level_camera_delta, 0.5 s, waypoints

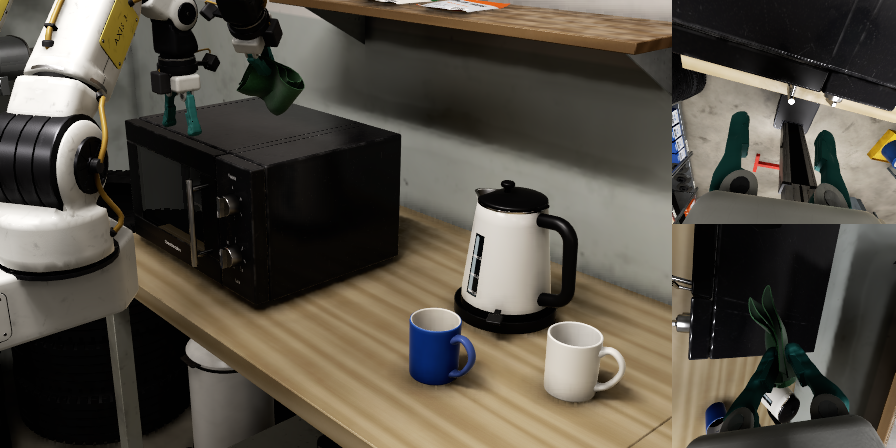R -123 262 1434, 18 78 60, 26 -62 74, 4. L -273 367 1432, 0 100 0, 64 0 -77, 72. Camera 1552, 0 36 93, 100 0 0

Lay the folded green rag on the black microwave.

R503547563524486491496 L501500500
